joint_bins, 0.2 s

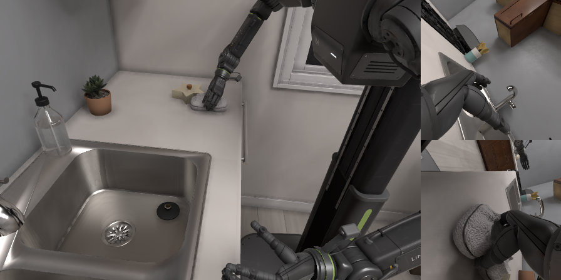R joints 66 76 -123 95 1 20 10, 384 -350 931, 47 -1 -88, 2 100 0, 64, tips 13 -2 104, 18 74 105, 4 75 105, -11 76 102, -23 67 91. L joints -42 24 19 101 20 34 106, 346 409 1073, 84 -51 17, -52 -86 -3, 81, tips 13 10 103, 18 -89 104, 3 -89 105, -11 -90 102, -24 -88 86. Torso joints 930. Base. Camera 427 674 1472, -4 -82 -58, -100 2 5

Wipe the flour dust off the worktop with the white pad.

128 122 129 132 129 119 131 155 128 128 128 128 128 128 128 128 128 128 128 128 128 128 128 128 128 128 128 128 128 128 255 128 128 128 128 128 128 128 128 128 128 128 128 128 128 128 128 128 128 128
